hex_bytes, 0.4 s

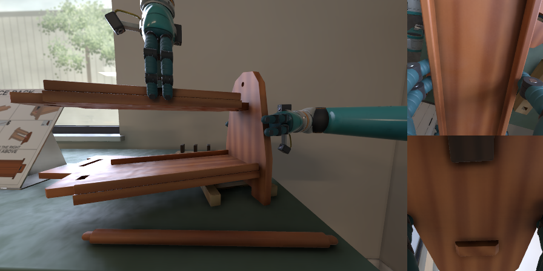R 99 7 327, -96 5 -26, 27 0 -96, 126, tips 0 -80 143, 12 83 141, -12 77 144. L -84 -51 273, 0 100 0, -28 0 96, 94, tips 0 56 146, 12 -54 147, -12 -54 147. Base. Head -9 6. Camera 158, 0 10 100, 100 0 0

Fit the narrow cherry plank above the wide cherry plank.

8008008008008008000008008008008008008008008008006ED80B7FE800800800603800800800800800800800800800800800800800800
